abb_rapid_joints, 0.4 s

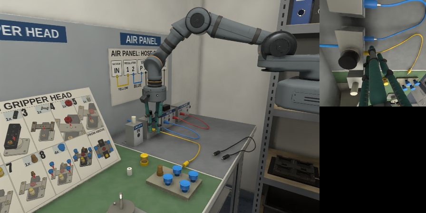R joints -30 2 64 76 -13 47 47, 597 282 53, 0 0 -100, -53 -85 0, 29. Torso joints 880. Base. Camera -39 896 394, 68 -69 -26, -71 -70 0
MoveAbsJ [-29.6,2.4,63.6,76.1,-12.6,46.9,47.4], vmax, fine, tool0;
g_MoveTo 29.1;
Set_torso [880.1];
Set_base [0.0,0.0,0.0];

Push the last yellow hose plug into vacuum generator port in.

MoveAbsJ [-31.1,1.9,56.0,86.1,-11.8,43.9,48.3], vmax, fine, tool0;
g_MoveTo 33.1;
